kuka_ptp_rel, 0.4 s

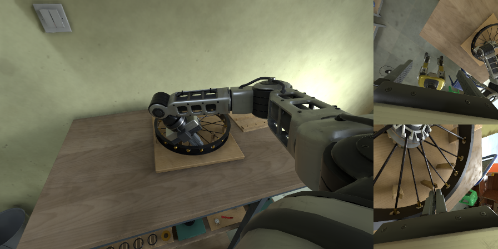R joints 69 49 -84 92 69 -115 77, 398 -350 80, -33 -47 -82, -46 -68 57, 5. L joints 135 12 -91 63 -52 115 -120, 401 49 509, 0 0 -100, 0 -100 0, 110. Torso joints 483. Base. Head -39 39. Camera 106 -54 507, 60 -49 -63, -63 -77 0

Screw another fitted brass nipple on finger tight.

R: PTP_REL {A1 -3.41, A2 18.94, A3 6.06, A4 11.55, A5 9.93, A6 27.50, A7 -12.01}
R: GRIP(0.0)
L: PTP_REL {A1 -0.46, A2 0.47, A3 -0.14, A4 1.22, A5 -0.11, A6 -0.76, A7 0.39}
SET_torso({t1 5.2})
